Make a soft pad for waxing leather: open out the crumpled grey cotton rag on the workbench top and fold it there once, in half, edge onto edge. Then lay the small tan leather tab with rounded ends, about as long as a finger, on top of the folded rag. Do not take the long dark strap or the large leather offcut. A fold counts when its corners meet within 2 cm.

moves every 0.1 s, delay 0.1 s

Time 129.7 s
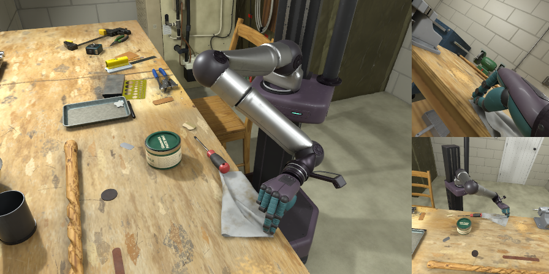C535 R540653375459575447454433441000t515538625i524545624m509550626r490543556l478541551e504585451

hold
hold
hold
hold
hold
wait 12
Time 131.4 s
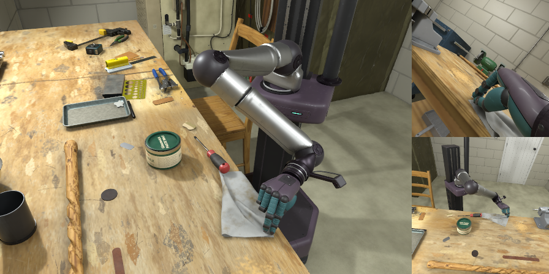C535 R540653375459575447454433441000t515538625i524545624m509550626r490543556l478541551e504585451

hold
hold
hold
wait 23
R499498500t502515495i498497499m497493496r500500501l500500501
Rt501505497i501509502m498502498r500499502l501498502
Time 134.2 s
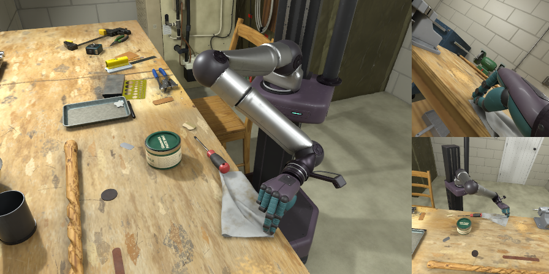C535 R540653375459575447454433441000t515538625i524545624m509550626r490543556l478541551e504585451

R498497499t501494499i502515502m499512500r500498505l501498505
R499497499t501491500i501517502m499515500r500498508l501498507
R499496499t500489501i500515500m499513500l500499506
R500496499t500494500i499509499m499506499r500499505
R502496499t500498500i499503499r500500502
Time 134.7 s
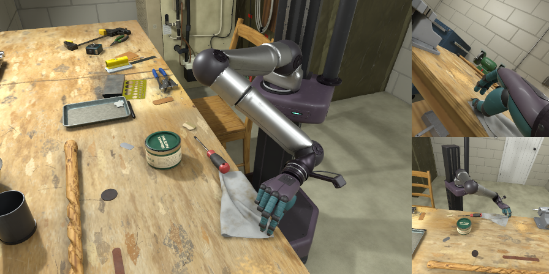C535 R540652374459575447454433441019t515530625i524564626m506565626r490541564l479539558e504584451

R506496498
R511497499
R515497500
R517498504499502501500
R517498510498505502500
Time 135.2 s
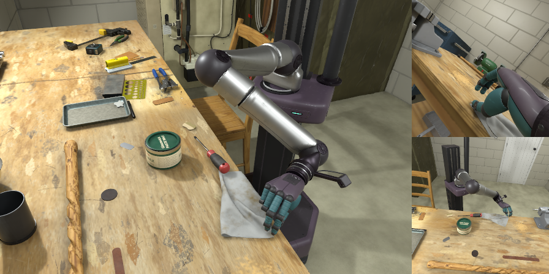C535 R543651374459575447454433441021t515529624i523565625m506565625r490541566l478539559e506584449

R515499520496509504500e516516482
R513500530495513505500e520515479
R512502537495514506500e545486469
R511502540494516507500e579450460
R507501541493516508500e604434460
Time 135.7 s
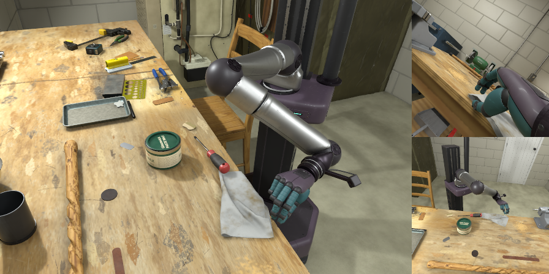C535 R548652383449570450451429450021t515529624i523565625m506565625r490541566l478539559e513587442

R502501541493518509500e613441467
R497502542493518510500e606461476
R495505542493518510500e596481483
R493507542493518510500e583496487
R493509541494518510500e574507491
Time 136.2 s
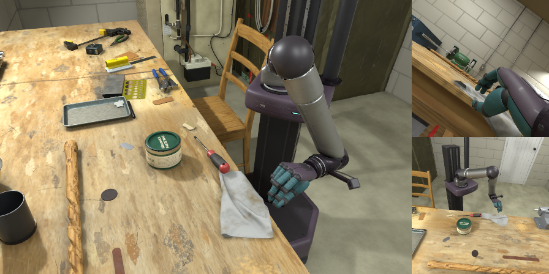C535 R548654398432559456451419467021t515529624i523565625m506565625r490541566l478539559e551569430

R493510540494517510500e563513493
R494510537495516509500e553517495
R496507528496512507500e537515497
R497504517e521509498
hold
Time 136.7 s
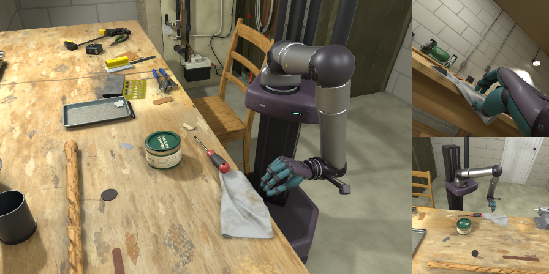C535 R545657412419548467456412482021t515529624i523565625m506565625r490541566l478539559e574573428

hold
hold
hold
R498500496e504499501
R497500490e507498502
R495501486e511497503
